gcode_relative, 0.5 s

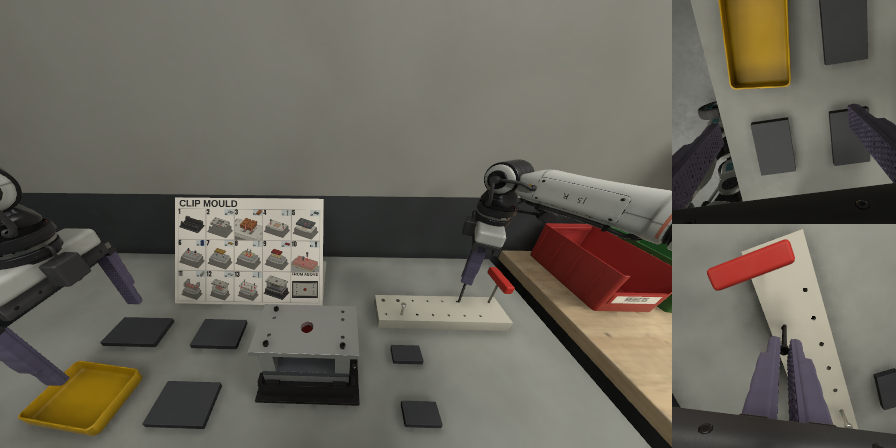R 570 -335 125, 0 0 -100, -87 49 0, 9. L 393 394 179, 0 0 -100, 100 -4 0, 128. Base. Camera 160 -1 527, 86 -1 -51, -1 -100 0

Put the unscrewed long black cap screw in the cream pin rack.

T1 G91 G1 X0.2 Y0.6 Z-8.7 A0.0 B0.0 C0.0 S0.0
